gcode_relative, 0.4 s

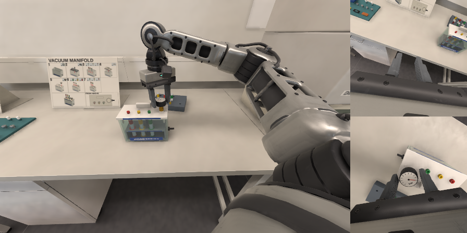R 465 -235 174, 0 -1 -100, -4 100 -1, 50. L 374 255 259, 71 -34 -62, -43 -90 0, 32. Base. Head -35 36. Camera 111 -51 392, 66 -47 -59, -58 -82 0

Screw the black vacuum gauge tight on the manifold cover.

T1 G91 G1 X0.0 Y0.3 Z-0.5 A0.1 B-0.2 C15.2 S50.3
